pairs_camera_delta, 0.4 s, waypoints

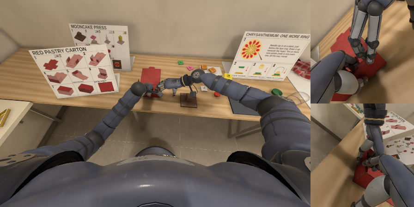R 67 -64 677, -27 44 86, -96 -21 -19, 96, tips 15 -12 123, 21 106 124, 5 109 123, -12 106 121, -29 104 102. L -37 -55 706, 0 49 87, -25 84 -48, 3, tips 16 -47 122, 21 -66 125, 4 -63 125, -13 -61 121, -28 -63 109. Base. Camera 613, 0 -50 -87

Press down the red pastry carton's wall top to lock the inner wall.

R: position x=-1 y=+11 z=+16 rotation rx=-1.5 ry=+2.8 rz=-1.9 grip=-6 thumb thumb_x=+0 thumb_y=+0 thumb_z=+0 index index_x=+0 index_y=+0 index_z=+0 middle middle_x=-2 middle_y=-9 middle_z=+5 ring ring_x=+0 ring_y=+0 ring_z=+0 | L: position x=+0 y=+0 z=+2 rotation rx=-0.2 ry=+0.2 rz=+0.0 grip=-3 thumb thumb_x=+1 thumb_y=-25 thumb_z=-13 index index_x=-1 index_y=+20 index_z=-8 middle middle_x=+1 middle_y=+11 middle_z=-5 ring ring_x=+0 ring_y=+3 ring_z=-1 little little_x=+0 little_y=+0 little_z=+0 | base forward=+0 left=+0 turn_left=+0.0
